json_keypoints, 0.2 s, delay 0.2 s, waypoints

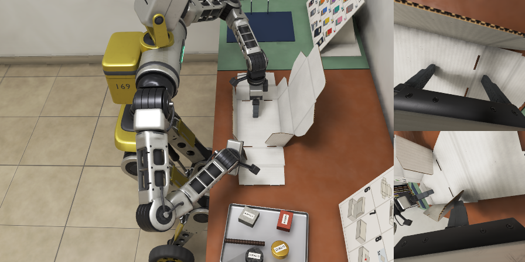R 282 -106 38, 18 70 -69, -17 -67 -72, 0. L 343 166 15, 0 0 -100, -2 100 0, 109. Base. Camera 298 -1066 1221, -11 67 -74, 99 8 -7
{"right": {"points": [260.4, -189.5, 121.0, 283.6, -99.1, 44.9, 280.2, -112.6, 30.5]}, "left": {"points": [342.6, 166.4, 134.8, 341.6, 231.2, 14.8, 343.8, 101.7, 14.8]}, "base": [0.0, 0.0, 0.000]}

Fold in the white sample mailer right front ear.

{"right": {"points": [282.8, -177.3, 126.6, 303.6, -86.3, 50.6, 300.6, -99.8, 36.2]}, "left": {"points": [342.8, 166.0, 123.8, 341.5, 231.4, 4.0, 343.9, 101.4, 3.6]}}
